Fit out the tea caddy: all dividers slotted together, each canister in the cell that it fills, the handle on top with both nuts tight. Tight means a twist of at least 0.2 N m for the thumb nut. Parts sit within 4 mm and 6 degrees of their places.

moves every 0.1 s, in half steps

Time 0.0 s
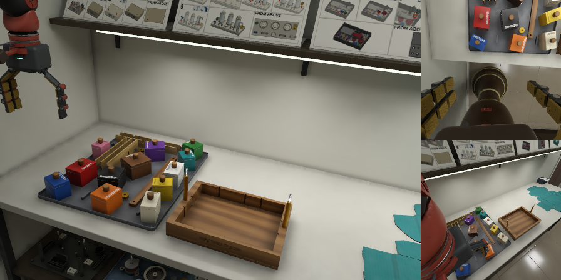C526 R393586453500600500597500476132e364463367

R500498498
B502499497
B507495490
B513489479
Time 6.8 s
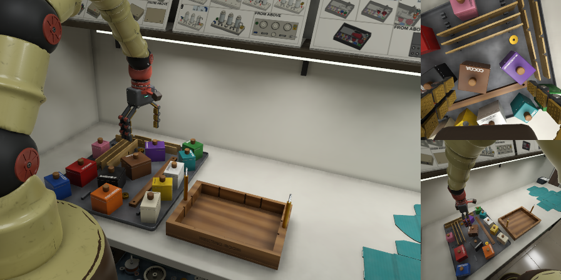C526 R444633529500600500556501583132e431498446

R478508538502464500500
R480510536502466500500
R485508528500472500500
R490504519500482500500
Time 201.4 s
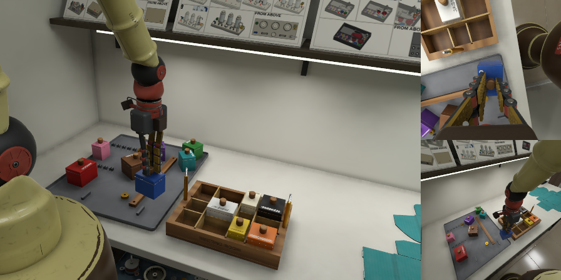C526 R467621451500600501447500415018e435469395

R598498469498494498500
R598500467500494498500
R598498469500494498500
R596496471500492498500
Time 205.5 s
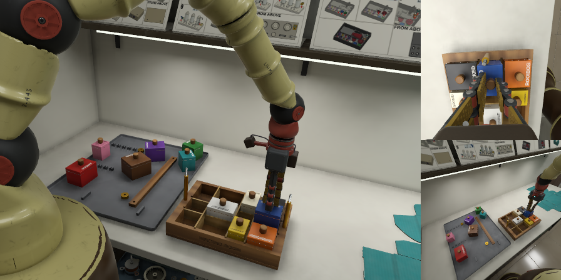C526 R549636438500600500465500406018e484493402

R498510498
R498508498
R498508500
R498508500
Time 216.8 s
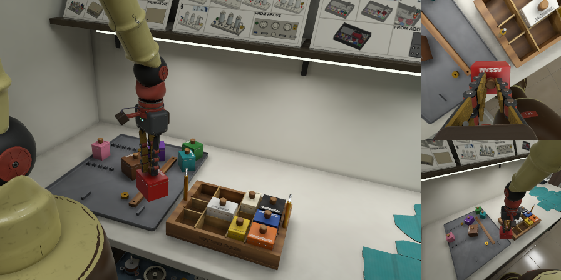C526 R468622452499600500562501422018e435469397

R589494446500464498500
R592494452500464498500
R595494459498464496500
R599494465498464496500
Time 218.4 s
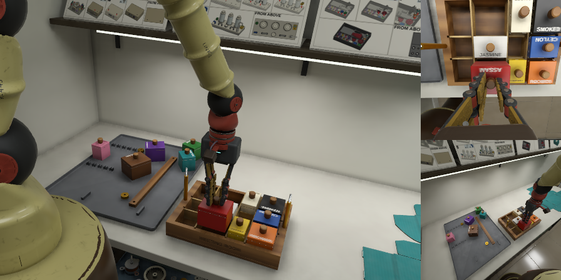C526 R512632435500600500595500468018e461478397

hold
hold
R498496500
hold
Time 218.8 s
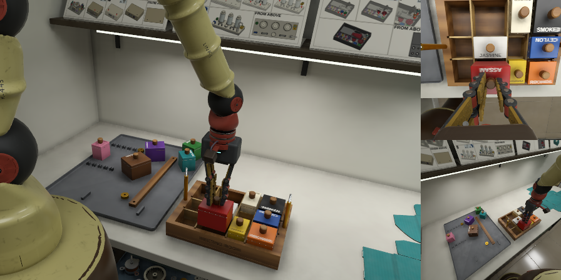C526 R512632435500600500595500468018e461478397

hold
hold
R500498498
R498500500
R498502500
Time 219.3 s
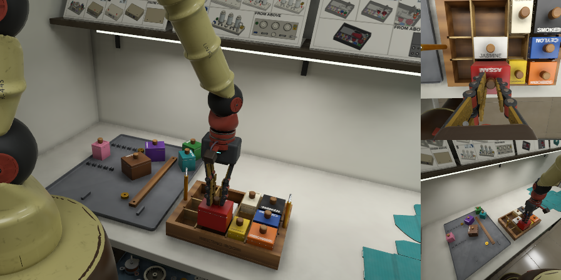C526 R512632435500600500595500468018e461478397

R498504500
R500506498
R498508498
R498508498
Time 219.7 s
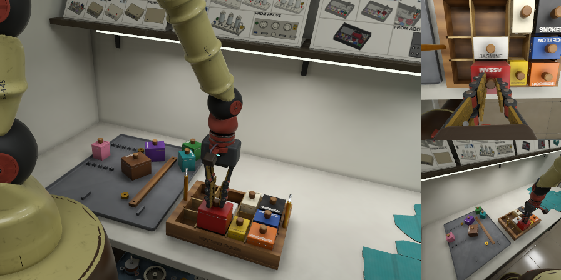C526 R512634435500600500595500468018e462479398

R498508498
R498508498
R498510498
R498510500
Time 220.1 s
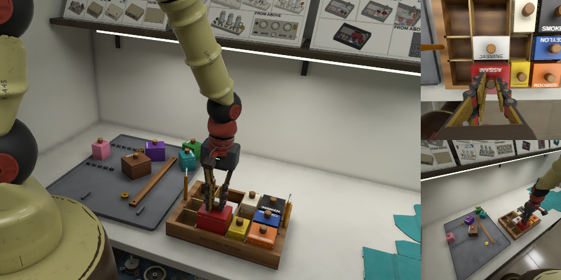C526 R512637435500600500595500468018e463481399

R498508500
R498508498
R498508498
R498508498
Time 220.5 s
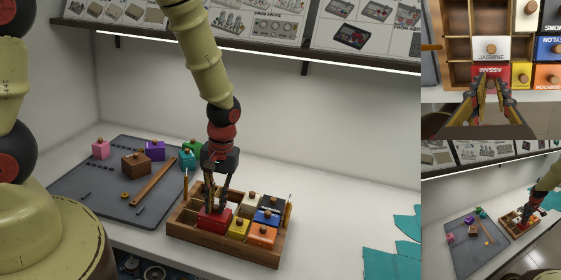C526 R511639435500600500595500468018e465482400

R498508498
R498508498
R498508498
R500508498
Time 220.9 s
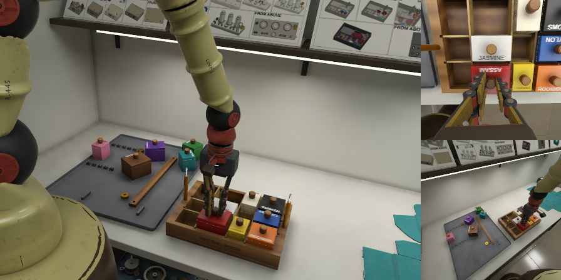C526 R511642435500600500595500468018e466484401

R498510498
R498510498
R498508498
hold
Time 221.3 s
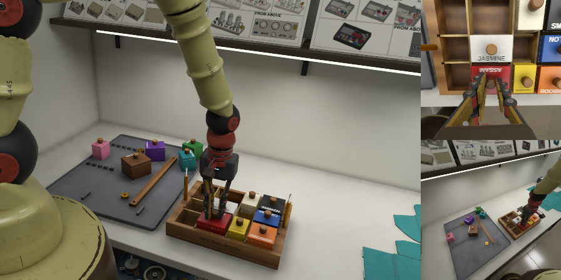C526 R511644435500600500595500468018e467485402

hold
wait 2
R500498498500498500516
hold
hold
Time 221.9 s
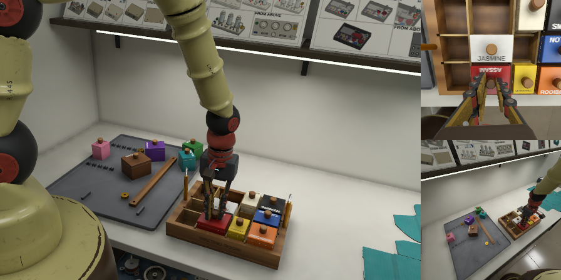C526 R512644435500600500595500469020e467485402

R498496500
hold
hold
hold
hold
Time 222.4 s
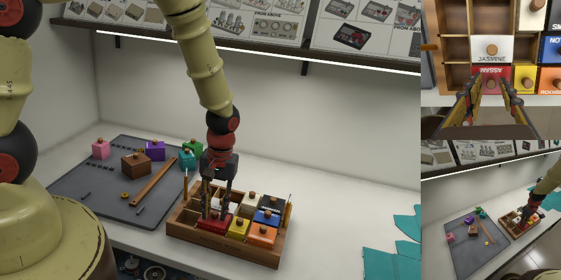C526 R511644435500600500595500469034e467485402

R500474498
R494452501
R468446512
R435460523
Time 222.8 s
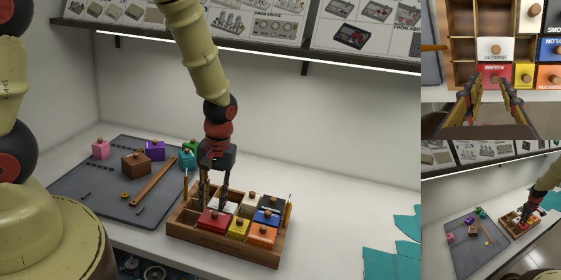C526 R508637437500600500595500469034e463481400

R414480530
R409492534
R408500534
R409498538
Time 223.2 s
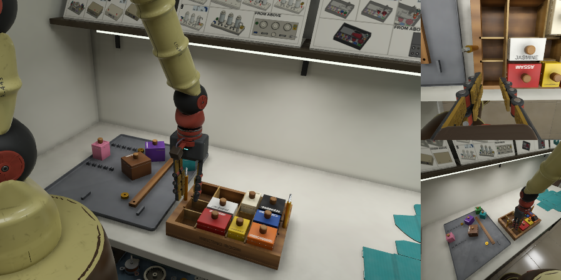C526 R490635444501600499595499469034e453478402

R407498538
R411498540502502502500
R423498554
R439500571
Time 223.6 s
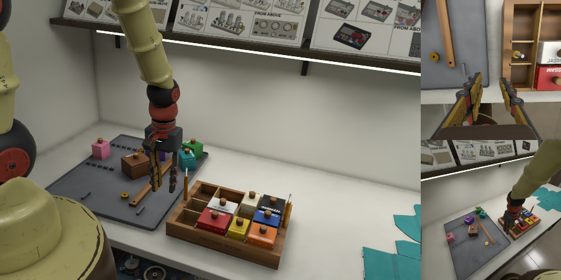C526 R473635454501600499595499468034e444477406

R452498583
R456498587
R456496587
R454498587
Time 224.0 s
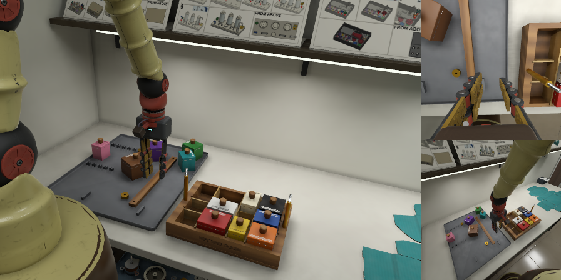C526 R464635472501600499595499468034e440480416

R454500585
R456502585
R456498585
R456494585
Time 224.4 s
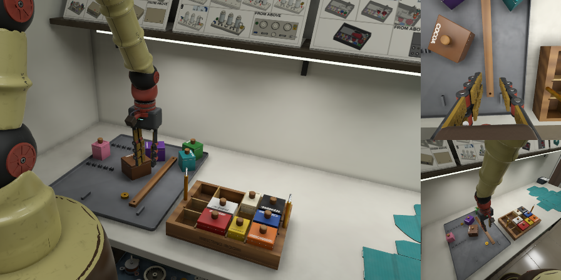C526 R455636489500600499595499468034e436484425

R454494583
R456494583
R456496583
R456500581
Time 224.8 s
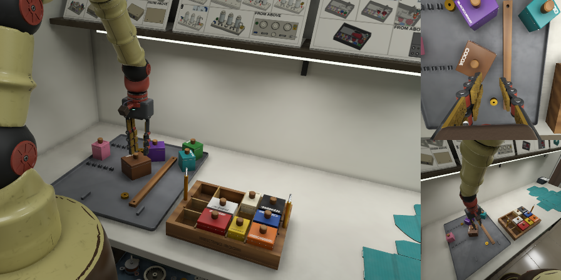C526 R446636507500600499595499468034e432489434

R462524566
R472546547
R485552522
R495540507
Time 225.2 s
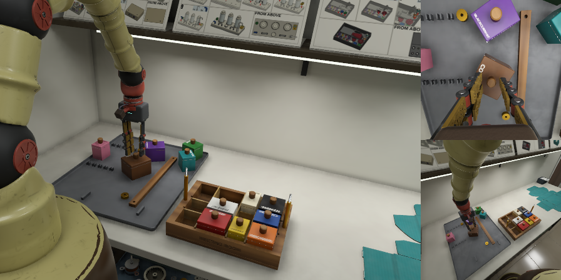C526 R441644516500600499595500468034e430498444

R500520496
hold
hold
hold
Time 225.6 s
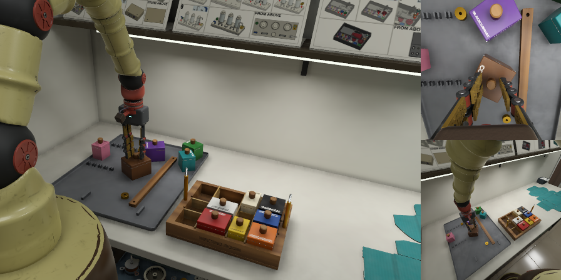C526 R441646516500600500595500468034e430499445

hold
R500496500500500500465
R500496498
hold
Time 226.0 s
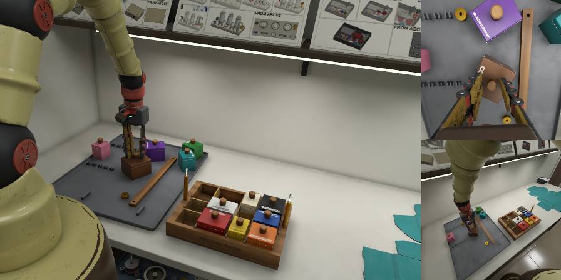C526 R441646516500600500595500468034e430500445

hold
hold
hold
hold
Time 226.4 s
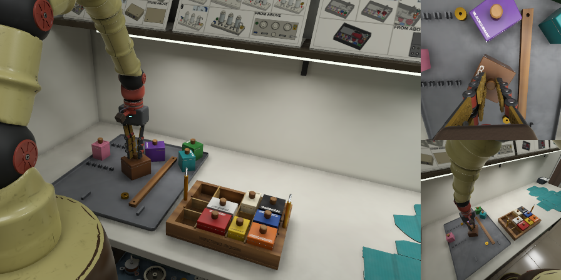C526 R441646516500600500595500468019e430499445

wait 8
R500496496
hold
hold
R500474496
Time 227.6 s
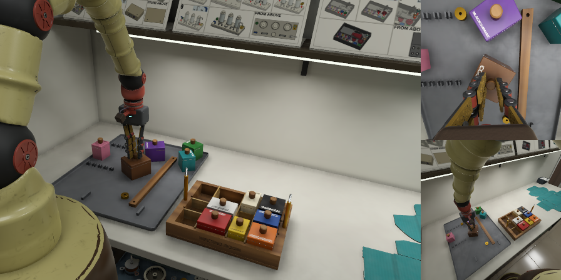C526 R441646516500600500595500468018e430499445

R500450496
R502420498
R501406494
R507400493500504500500
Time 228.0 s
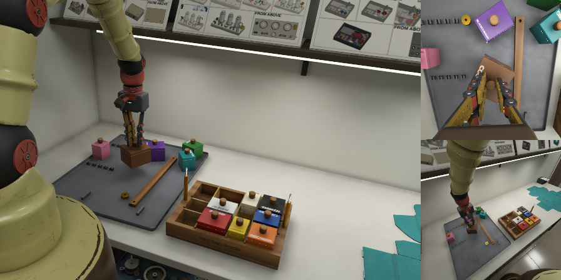C526 R441631515500600500595500468018e429492439

R519410488500508500500
R547442475500518500500
R571474462500526500500
R584494449498530500500
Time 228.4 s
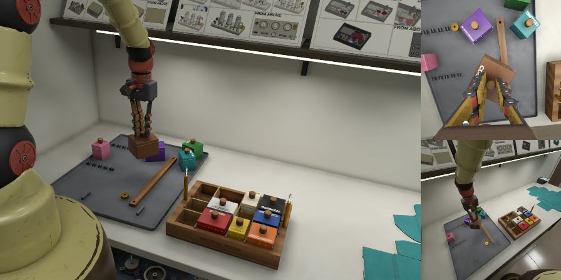C526 R452622510500600501590500455018e432485432

R585494447500532500500
R581494445500532500500
R581494447500532498500
R581494447498532498500
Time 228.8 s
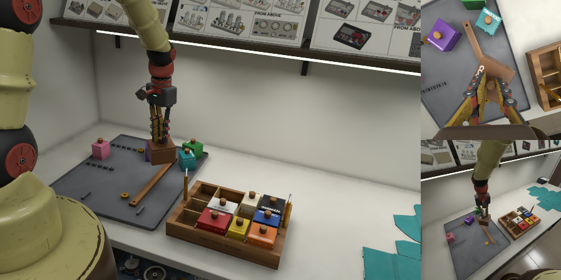C526 R468622500500600501578501437018e439483426

R582494449498532498500
R585496447500532500500
R585496447500532500500
R583496445500532498500
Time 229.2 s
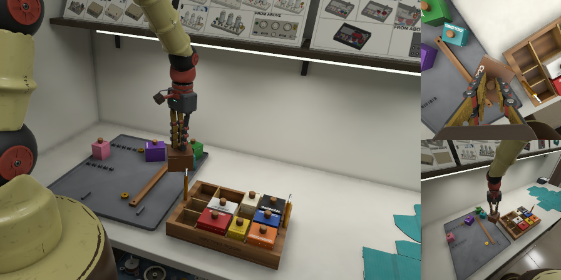C526 R485622490499600501561501421018e447482421

R583494445498532498500
R581494445498532498500
R583496447500532500500
R584498449500530498500
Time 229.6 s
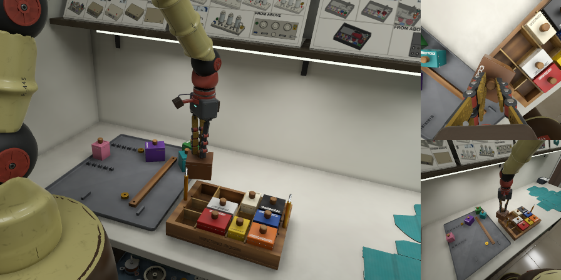C526 R501622480499600501542501409018e454482416

R586498450500530498500
R584496449500532498500
R580500449500532500500
R568518456498526500500
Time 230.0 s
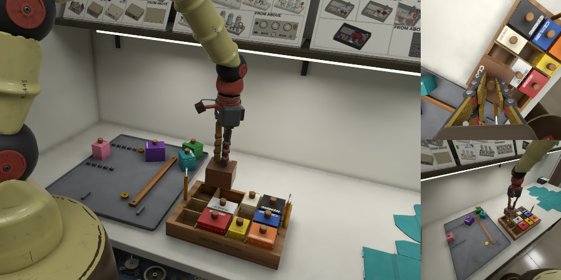C526 R518622470499600501522501402018e462483413

R552538466498520498500
R526546481
R509540493500504498500
R496520498
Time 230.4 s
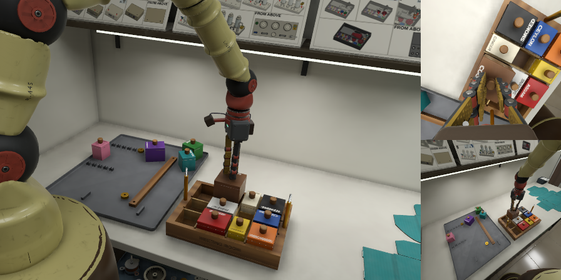C526 R524631467500600500515500401018e468488414

R496506498
hold
hold
hold
hold
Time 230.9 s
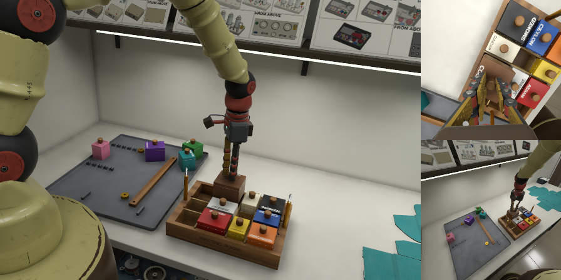C526 R523632467500600500515500401018e469489414

R498498498
R498500498500498500500
R498504498
R500506498
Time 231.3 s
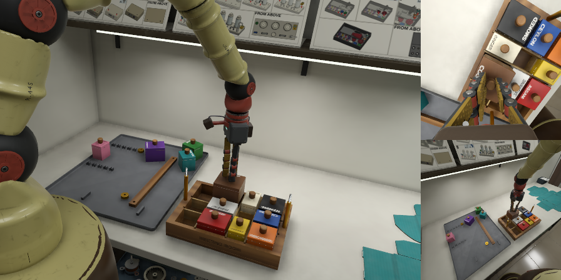C526 R523633467500600500516500401018e469489415

R500508496
R500508496
R500508496
R500508496
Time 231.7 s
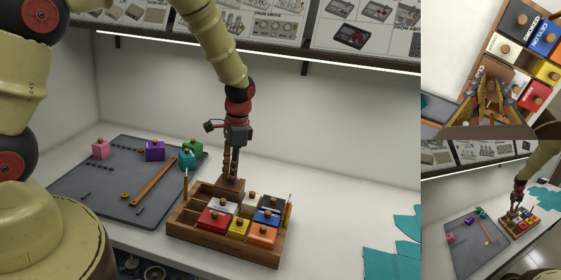C526 R523635467500600500516500401018e470491415

R500510496
R500510498
R500508498
R498506498
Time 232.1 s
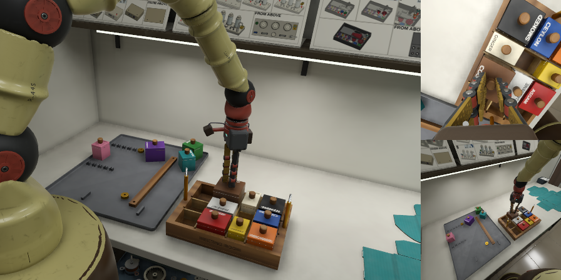C526 R524638467500600500516500401018e471492416

R498508496
R498508496
R500508496
R500508498
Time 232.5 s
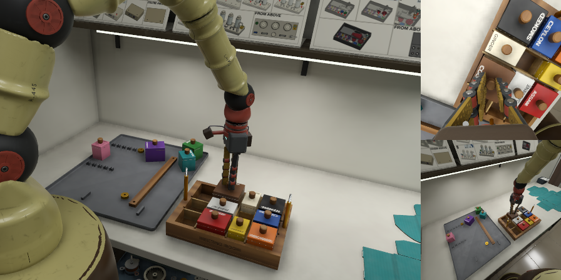C526 R523640467500600500516500401018e472493417

R500508498
R498508498
R500508498
R498508498
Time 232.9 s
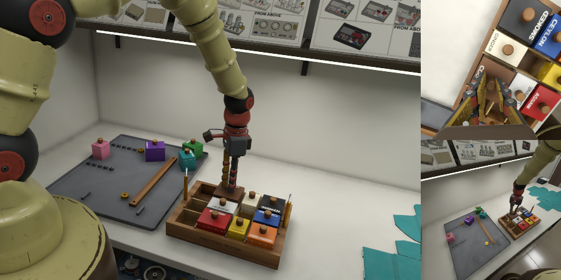C526 R523643467500600500516500401018e472495418

R500506498
hold
hold
hold
R498496498502500500515
